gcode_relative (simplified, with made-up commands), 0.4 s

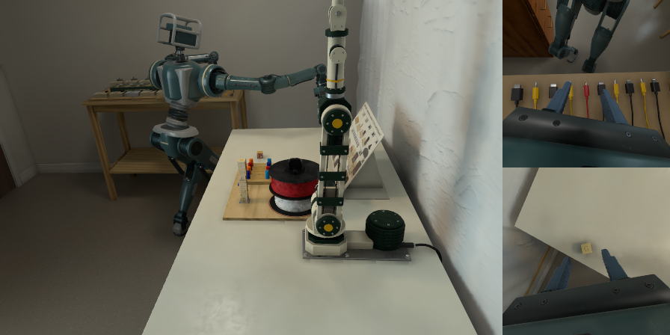R 343 -777 131, -13 -32 -94, -94 33 2, 56. L 415 169 153, -55 -15 -82, -27 96 0, 56. Base. Camera -1542 -1690 786, 71 56 -44, 59 -80 -6

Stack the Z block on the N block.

T1 G91 G1 X1.0 Y-9.8 Z-53.0
